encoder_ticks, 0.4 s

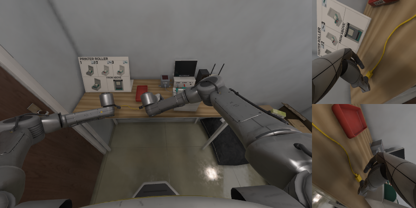R joints 75 21 -105 83 39 -86 88, 687 -76 883, -2 -53 -85, 100 -4 0, 15, tips 16 29 122, 18 73 124, 6 47 80, -11 43 71. L joints 48 50 -75 90 15 -72 60, 706 359 881, 1 53 -85, -100 2 0, 15, tips 16 -29 122, 18 -73 124, 6 -47 80, -11 -43 71. Torso joints 825. Base. Head -3 48. Camera 136 -2 1522, 66 -4 -75, -5 -100 0
2901,2282,855,2991,2490,1072,3052,15,16,29,122,18,73,124,6,47,80,-11,43,71,2593,2616,1189,3074,2217,1228,2729,15,16,-29,122,18,-73,124,6,-47,80,-11,-43,71,825,0,0,2048,2014,2594

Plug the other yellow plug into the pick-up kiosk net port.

2890,2272,839,2964,2488,1091,3059,15,16,30,122,18,73,124,6,48,80,-11,43,72,2583,2605,1189,3048,2208,1238,2738,15,16,-29,122,17,-72,123,7,-47,79,-11,-43,71,824,0,0,2048,2013,2594
